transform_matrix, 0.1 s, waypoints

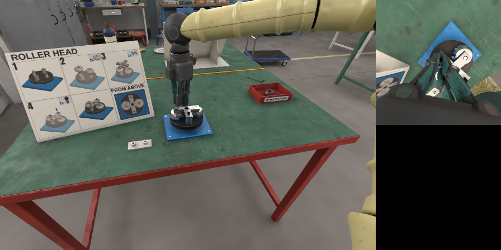R 698 -66 922, 0 0 -100, -88 -47 0, 8. Camera 135 -12 1264, 76 -11 -64, -14 -99 0
matrix: 0.472 -0.882 -0.004 0.698 -0.882 -0.472 0.004 -0.066 -0.005 0.001 -1.000 0.922; gripper: 0.008

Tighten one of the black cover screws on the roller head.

matrix: -0.200 -0.980 -0.001 0.708 -0.980 0.200 0.000 -0.065 0.001 0.001 -1.000 0.923; gripper: 0.000
